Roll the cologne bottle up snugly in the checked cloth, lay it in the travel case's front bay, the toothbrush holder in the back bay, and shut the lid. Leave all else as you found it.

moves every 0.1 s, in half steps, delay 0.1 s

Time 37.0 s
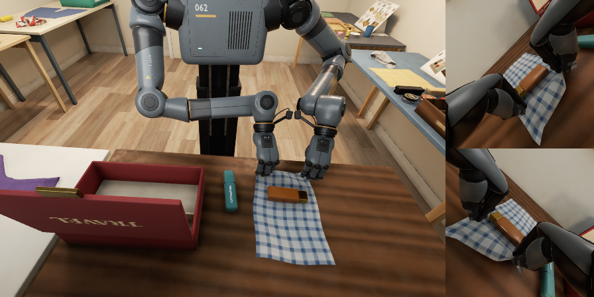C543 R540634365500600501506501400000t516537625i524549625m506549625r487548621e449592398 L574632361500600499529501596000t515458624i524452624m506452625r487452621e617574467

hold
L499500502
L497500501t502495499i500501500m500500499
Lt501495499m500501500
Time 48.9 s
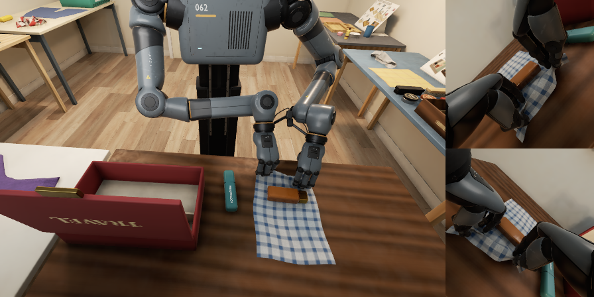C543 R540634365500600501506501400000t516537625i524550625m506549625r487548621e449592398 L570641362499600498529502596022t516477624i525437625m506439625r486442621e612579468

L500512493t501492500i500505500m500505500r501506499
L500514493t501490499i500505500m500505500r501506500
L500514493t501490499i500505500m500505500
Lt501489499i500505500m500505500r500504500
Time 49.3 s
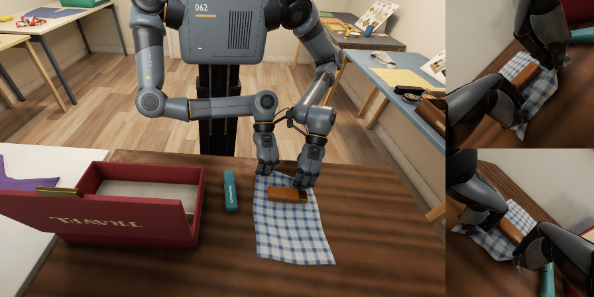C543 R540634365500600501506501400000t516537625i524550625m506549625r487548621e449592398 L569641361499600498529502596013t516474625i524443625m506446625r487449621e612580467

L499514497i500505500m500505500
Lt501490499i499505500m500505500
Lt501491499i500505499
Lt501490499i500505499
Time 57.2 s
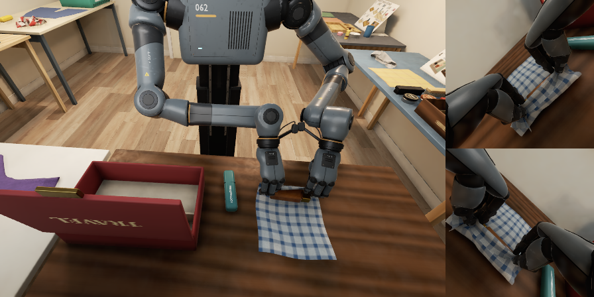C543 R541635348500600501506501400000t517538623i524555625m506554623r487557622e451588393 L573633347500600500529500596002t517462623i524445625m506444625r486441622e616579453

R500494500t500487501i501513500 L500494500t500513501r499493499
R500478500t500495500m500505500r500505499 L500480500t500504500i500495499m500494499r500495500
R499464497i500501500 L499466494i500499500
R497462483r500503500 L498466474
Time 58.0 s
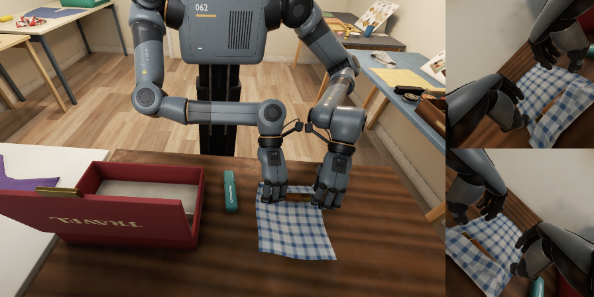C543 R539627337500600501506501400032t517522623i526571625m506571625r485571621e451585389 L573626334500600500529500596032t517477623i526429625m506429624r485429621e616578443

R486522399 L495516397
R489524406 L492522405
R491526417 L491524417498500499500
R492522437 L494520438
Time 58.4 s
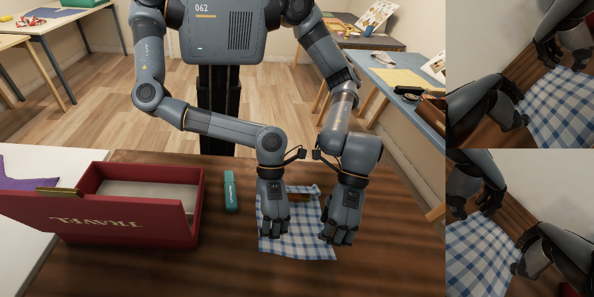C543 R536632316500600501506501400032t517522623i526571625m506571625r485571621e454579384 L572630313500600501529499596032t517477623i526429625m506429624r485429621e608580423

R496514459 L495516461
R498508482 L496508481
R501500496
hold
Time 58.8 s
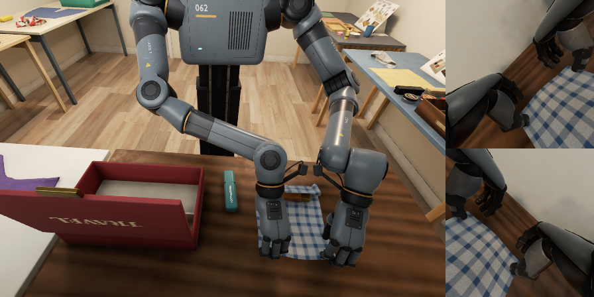C543 R535635308500600501506501400032t517522623i526571625m506571625r485571621e458577383 L571633305500600501529499596032t517477623i526429625m506429624r485429621e603581414

hold
hold
hold
R500514510 L502514511
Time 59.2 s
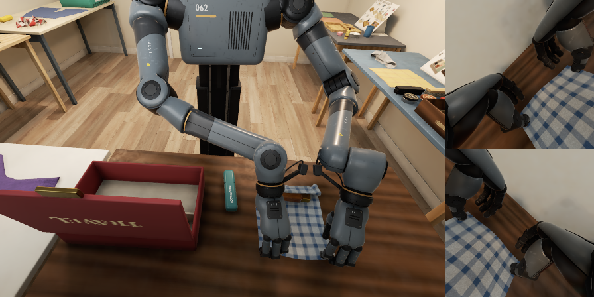C543 R535635308500600501506501400032t517522623i526571625m506571625r485571621e458577383 L571633305500600500529500596032t517477623i526429625m506429624r485429621e602581414

R500528517 L504528519497500501500
R503532517 L505532518
R502528511 L502528511497500501500
R501526506 L500526507
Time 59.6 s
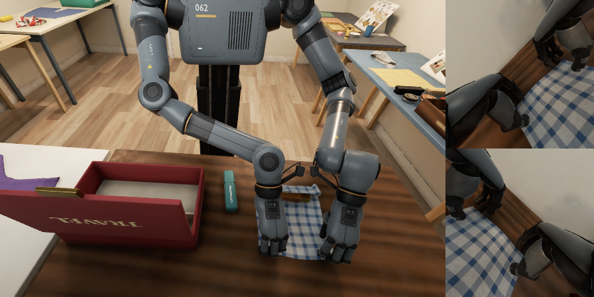C543 R536640311500600501506501400032t517522623i526571625m506571625r485571621e459579384 L572638308500600499529501596032t517477623i526429625m506429624r485429621e603582417

R499522502 L501522503
R499514502 L500512500
L500512500
hold
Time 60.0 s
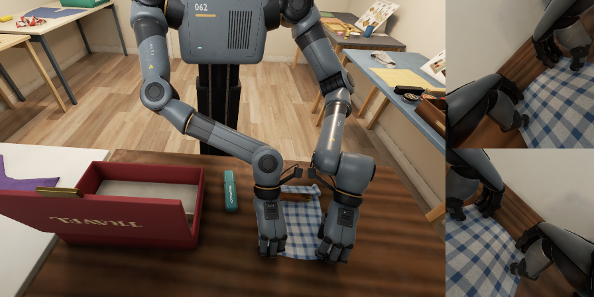C543 R535642312501600500506500400032t517523623i526572625m506571625r485571621e459580385 L571641309500600498529502596032t516477623i526429625m506429624r485429621e602583418

hold
R500514500499500502500 Lt501500501
R499514502494498501500 L501510498499500502500
Rt500499501e493502500
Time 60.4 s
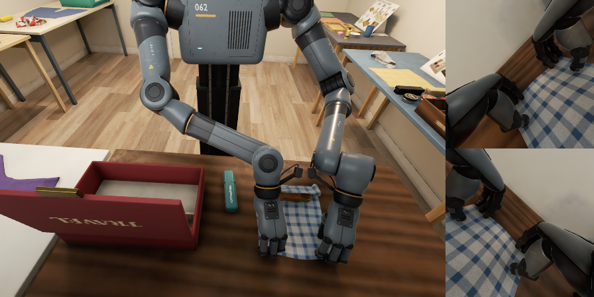C543 R536642312500600498506498400032t517523623i526571625m506571625r485571621e459580385 L571641309500600498529502596032t516477623i526429625m506429624r485429621e602584418

hold
hold
Rt500497501
Rt500501501i500496500m500497500r500498500 Lt501497500i500503500m500502500r500504500
R498514499t500504500i499494500m500495500r500495500 L501512503t501495500i500505500m500504500r501506500
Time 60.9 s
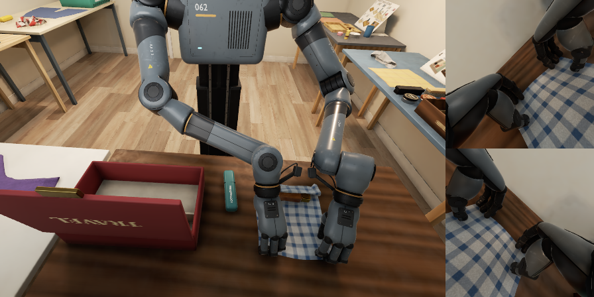C543 R536642312501600497507497400030t516524624i526571625m506571625r485571621e458580385 L571640309499600498529503596032t516477624i526429625m506429624r485429621e602584418

R499514502t500505500i499494500m500495500 L499510504m500504500r501506500
R501514503t501505500i499494500m500495500r500495500 L499510504t501495500i500505500m500504500r501506500
R499512502t501504500i499494500m500495500r500495500 L499510504t501495500i500505500m500504500r501506500
R499512504t502505500i499493500m500495500r500495500 L499510504i500505500m500504500r501506499
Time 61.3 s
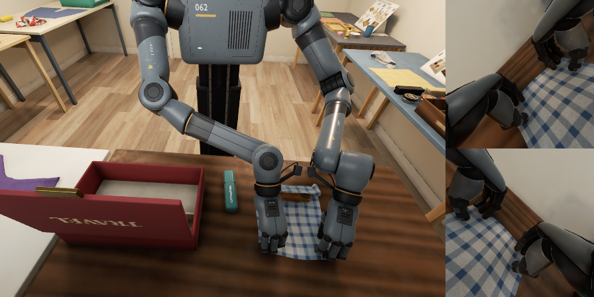C543 R536642313500600497507497400020t515528624i525563625m506565625r486565621e458580385 L571640310500600497529503596022t516473624i525435625m506434624r486437621e603584419

R499512504t502505500i499493500m500495500r500495500 L498510506t501495500i500505500m500504500r501506499
R502512504t502505500i499493499m500495500r500495500 L498510506t502495500i500505500m500504500r501506500
R502512504500502500500t502505500i499493499m500495500r500495500 L498510506t502495500i500505500m500504500
R504512505t502505500i499494500m500495500r500495500 L498510506t502496500i499505500m500504500r500505500
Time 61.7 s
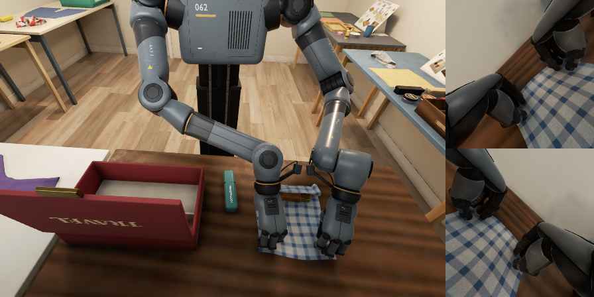C543 R536642314500600497507497400007t515533623i524555625m506559625r486559621e458580386 L571641311500600497529503596011t515467623i525441625m506439624r487444621e603584421

R504512505t502505500i500495500m500494500r500495500 L498510506t501496500i499505500m500505500r501506500
Rt502505500i500495499m500494500r500495500 L499510504t501496500i499506500m500505500r501506500
R502512501m500494500r500495500 L499510504t501496500i499506499m500505500
R502512501t503505500m500495499r500495500 L501510503t501496500i499506499m500505500
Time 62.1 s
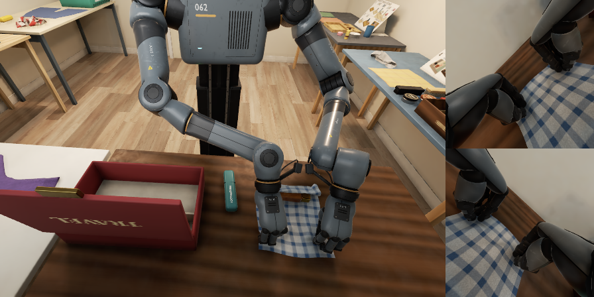C543 R537642315500600497506497400000t514538623i524549625m506552625r487553621e458581386 L571641312499600497529503596000t516462623i524447625m506444624r487451621e603584422

Rt503505500r500495500 Lt501496500m500505500
Rt503506500 Lt501496500m500505500
Rt503507500m500497500 Lt501495500m500505500
Rt503505499m500498499 Lt501494500
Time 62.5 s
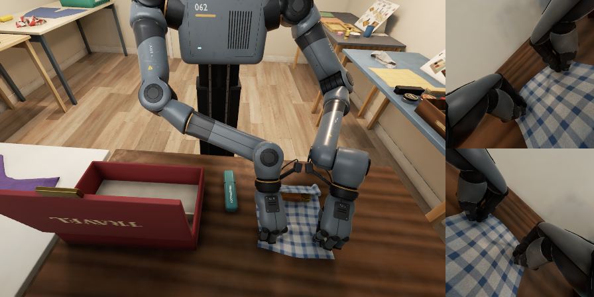C543 R537642316500600497506497400000t514540624i524550625m506550625r487548621e458581386 L571641313499600497529503596000t515460624i524449625m506450625r487452621e604584422

Rt503511496i499493497m500496498 Lm500502499
Rt504517494i499490496m500494497 Lt502490497i499507498m500503498
R501506498t503510497i500497499m500500499r500506501 L501504498t502497498i500501500m500498500r500495501
R499496497t503489501i501515503m500518503r498520502 L501494498t501512500i501485502m500485501r498479502
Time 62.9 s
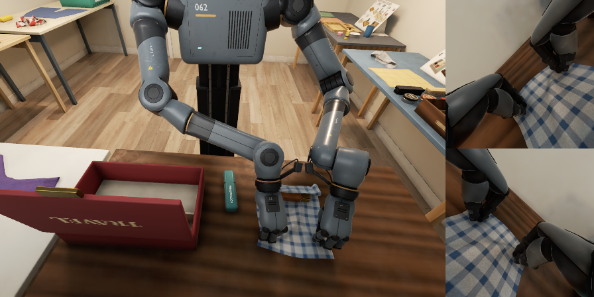C543 R537642316500600497506497400000t514542624i524549625m506549625r487548621e458581386 L571640313499600497529503596000t515459625i524449625m506450625r487452621e604584422

R499490497t501475501i503529501m500527501r497529501 L501488498t501524501i503469502m500469500r497469502
R498488499t500469500i503529500m500530500r497529499 L500486500t501527500i503473500m500469499r497470500
R499490502t500475499m500519498r498518498 L499490502t500523499r498484498
R499496502i501511498m500511498r499510499 Li501491498r499492498
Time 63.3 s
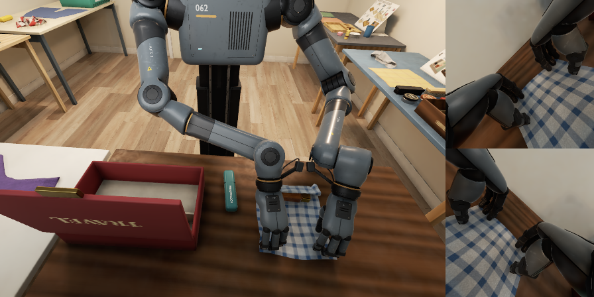C543 R537641315500600498506497400044t516517625i526577626m506578626r485579622e457581386 L571639313499600498529502596045t517482625i526422627m506420625r484420623e604584423

R498500499 L503500499
Rr500502500 L504502498m500499500r500498499
hold
R499500502
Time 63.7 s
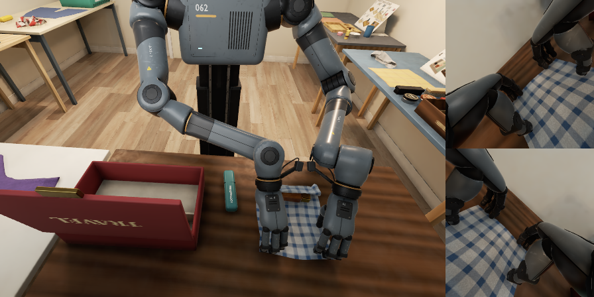C543 R537640315500600497506497400060t516508624i527584624m506585625r484585621e457581386 L571638312499600498529502596060t516491624i527415625m506415625r484415621e605584422

L500500500
R497500501502500501500 L501500498501500498500
hold
hold
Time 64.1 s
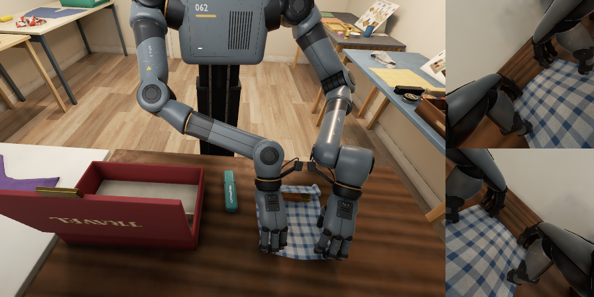C543 R536640315500600498506498400060t516508624i527585624m506585625r484585621e457581386 L571638312500600498529502596060t516492624i527415625m506415625r484415621e604583422

R498500499 L502500501502500501500
L502500501
R498500499501500498500 L503500499
hold
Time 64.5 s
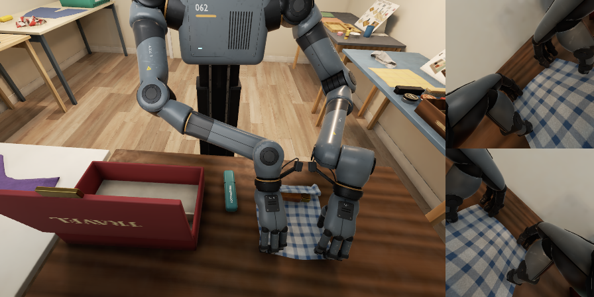C543 R536640315500600498506498400060t516508624i527585624m506585625r484585621e457581386 L572638312499600499529501596060t516492624i527415625m506415625r484415621e605583422

R498506499 L501506498
R499512502 L500512500
R499514502 L499514502
R500514500 L499514502
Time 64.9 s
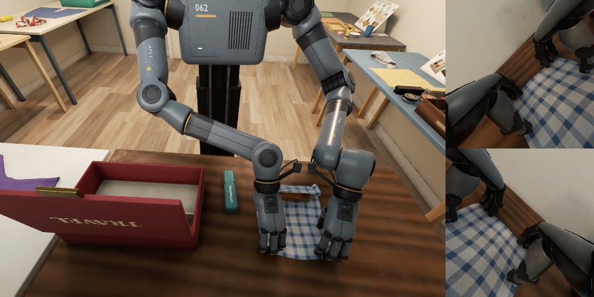C543 R536642315500600499506499400060t516508624i527585624m506585625r484585621e457581386 L572640312499600499529501596060t516492624i527415625m506415625r484415621e604583421

R500510500 L500510500
Rt501501500
Rt501501500
Lt501500500
Rt502501500
R498510499502500501500 Lm500499500
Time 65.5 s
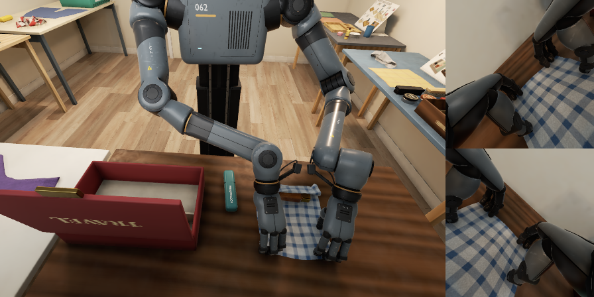C543 R536642315501600499506499400060t516508623i527585624m506585624r484585621e457581386 L572641312500600499529501596060t516492624i527415625m506415625r484415621e604584421

R498512499503500502500 L500510500503500499500
hold
hold
R499512502t500505500i500495500m500496500r500496500 L501510503t500496500i500503500m500503501r500504500
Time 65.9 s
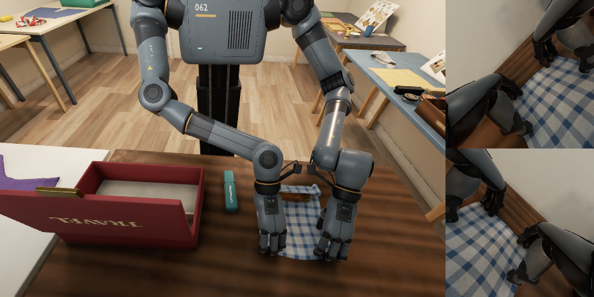C543 R536642315500600500506500400060t517508623i527585624m506585624r484585621e458581386 L572641312500600499529501596060t517492624i527415625m506415624r484415621e604584421

R499512504t500510500i499490500m500491500r501491500 L501510506t500491500i499508500m500509501r501510500
R498512506t500512500i499489500m500488500r501489500 L500510507t500488500i499511500m500512500r501511500
R498512506t501508500i500497500m500499500r500496500 L502510508t500497500i500501500m500501500r500504500
R499512504t502515498i500493499m500499500r500497500 L503510507t501489499i500505499m500502499r500503500
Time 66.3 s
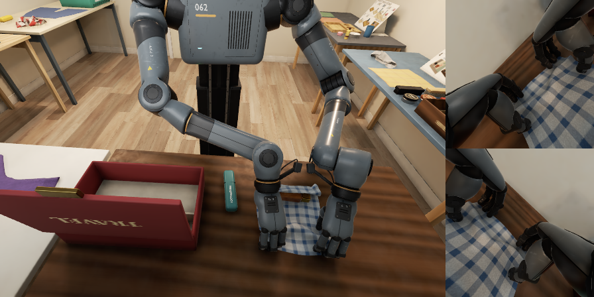C543 R536642316500600500507500400045t516514623i526576625m506576624r485576621e458581386 L572641313500600499529501596045t516485624i526423625m506424625r485425621e604584422

R498512503t503521496i499490498m500497499r500497500 L504510505t502482497i499510498m500504499r500503500
R498512503t502519497i499489499 L503510507t502480496i499512498m500507499
R497510505t501513498i499491499m500494500r500495500 L503510507t502483496i499510498m500507499r500504500
R497510505i499493499m500495500r500495500 Lt501492498i499507499m500506499r500505500
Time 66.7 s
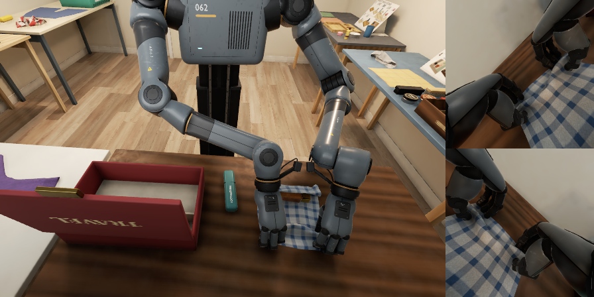C543 R537643317500600500507500400021t518534620i525568623m506574623r485573621e457582387 L572641314500600499529501596021t518467621i526430623m506428623r485428621e604584423

Rt500499501i500496500r501494500 Lt500501501i500504500m500504500r501506500
Rt499495502i500499501m500498501r500495500 Lt499505502i500501501m500502501r500505500
R496508502t499494502m500499501r500496500 L503506502t499507502i500499501r500504500
Rt499495502i500501501m500499501r500497500 Lt499505502r500503500
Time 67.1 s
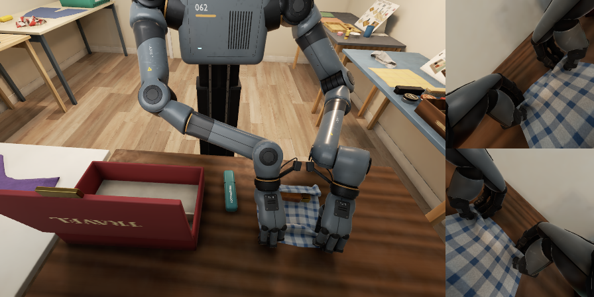C543 R537643318500600500506500400016t518534622i525564623m506569623r486566621e457582387 L572641315500600499529501596016t518466621i525434623m506432623r486434621e605584424

Rm500499501r500497500 Lt499504502
Rt500497501 Lt500503501r500502500
Rm500499501r500498500
Rt500502500i500497500m500497500 Lt500498500i500503500m500502500
R500512500500500500500t501509497i499493498m500496499 L502508501500500500500t501491498i499506499m500504500
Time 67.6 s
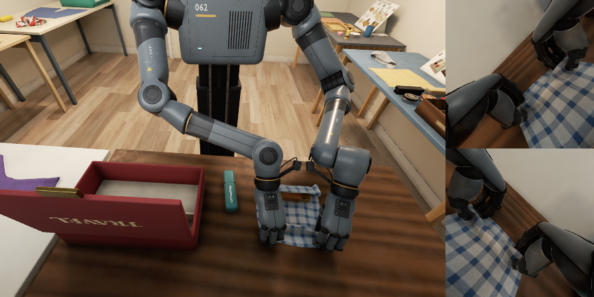C543 R536643318500600500506500400018t517532622i525565624m506568624r486562621e457582387 L572641315500600499529501596019t517469622i525434624m506432624r486437621e605584424

Rt501515495i499490497m500494498r500499500 L500508500t501486496i499509498m500506499
R498510499500502500500t501514496m500495499r500498500 Lt501486496i499509498m500506499r500502500
R499508497t501508498 L500508500500498500500r500503500
Ri500496500r500498500 L500506500t500495498i500505499m500503500r500503500
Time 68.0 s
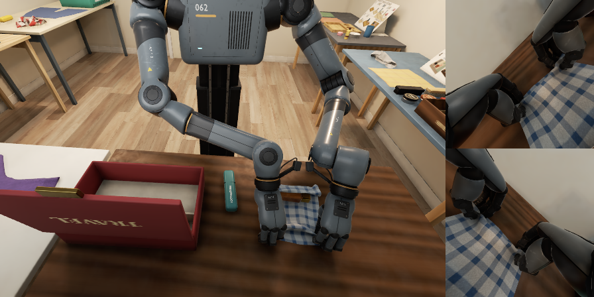C543 R537643318501600499506499400000t518543619i524557622m506562622r486561621e457582387 L572641315499600499529501596001t518457619i525442622m506438623r486438621e605584424

R500508500t501506498i500495499m500498500r500498500 L500506500t501495498m500503500r500503500
R501508498i500494499r500498500 L498506499t501494498i500505499
Rt501507497i499494498m500497500r500497500e501496496 Li500506499m500503500r500502500
Rt501508497 Lt501493498r500502500
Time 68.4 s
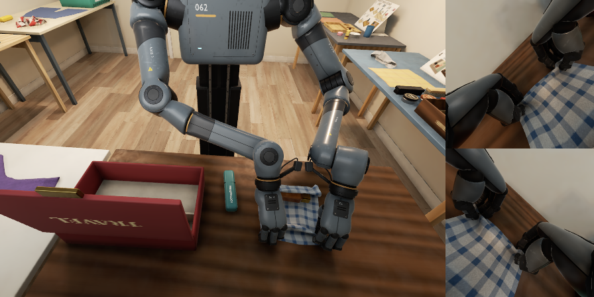C543 R537643318501600499506499400000t518543620i524557623m506559622r486558621e458582387 L571641315499600498528502596000t518457620i525442623m506442623r486442621e604585424

Ri499494498 Lt501492497i499507498r500502500
Ri499493498m500499500 Lt501491497m500502500r500502500
Rt501509497m500499500r500499500 Li499507498r500502500
hold
Rm500498500r500499500 Lt501490496i499508497m500502499r500502500
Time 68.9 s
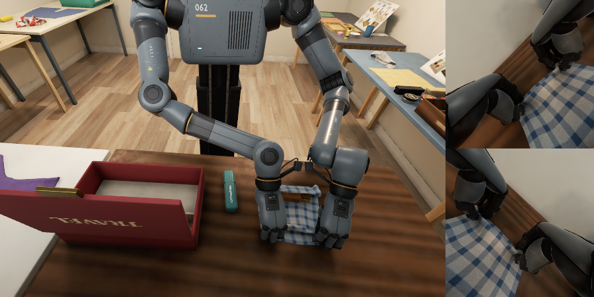C543 R537643318501600499506499400000t517543620i524556623m506557623r487556621e457581386 L571641315499600498528502596000t517457620i524443623m506444623r487445621e604585424

Rt502509497i499492498r500499500
hold
Rt502510496r500499500 Lm500502499
Rt502511496i499491497m500498499r500498500
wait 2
R500508500 L500504500
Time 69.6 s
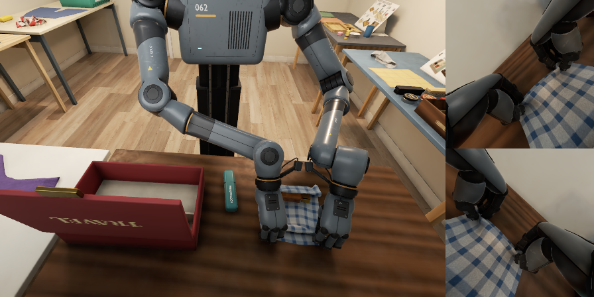C543 R537643318501600499506499400000t517543621i524555624m506556623r487553621e457581386 L571641315499600498528502596000t517457620i524443623m506444623r487446621e604585424

R499494504 L499490504
R499476509t502512496m500498500 L500474510
R500458514 L503458514
R501452520i499490496r500499500 L500452517e524480511
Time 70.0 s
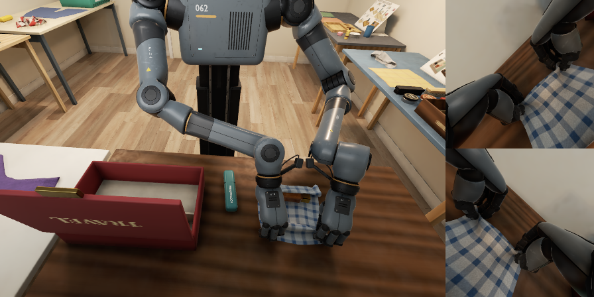C543 R537639319500600499506499400000t517543621i524556624m506556623r487553621e456581386 L572637316500600499528501596000t517456620i524443623m506444623r487446621e606584425

R500470514t502512495i499489496m500497499 L501468513
R501490503 L499490504
Rr500499500
hold
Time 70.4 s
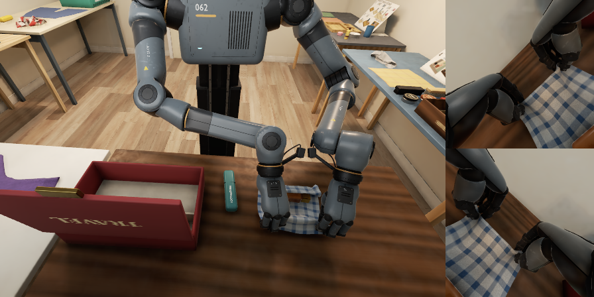C543 R537634321500600499506499400000t517544621i524556624m506555623r487552621e454581386 L572632318500600499528502596000t517456620i524443623m506444623r487446621e609581427

hold
hold
R502488518 L502488518
R504478534 L504478534
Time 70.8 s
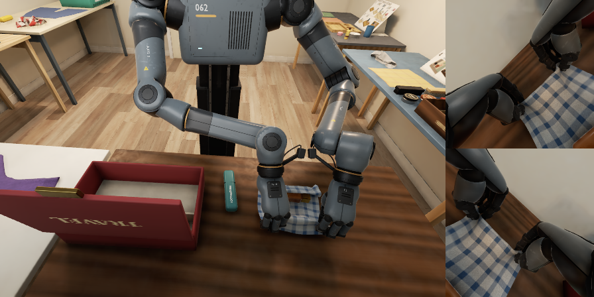C543 R538634321500600499506499400000t517544621i524556624m506555623r487551621e455581386 L572632318499600499528501596000t517456620i524443623m506444623r487446621e609581427

R503468548 L505468549503500499500
R506462559502500501500e486506503 L506462559
R505464564m500497499e491506503 L508464563
R506470567e494510508 L508470566503502499500
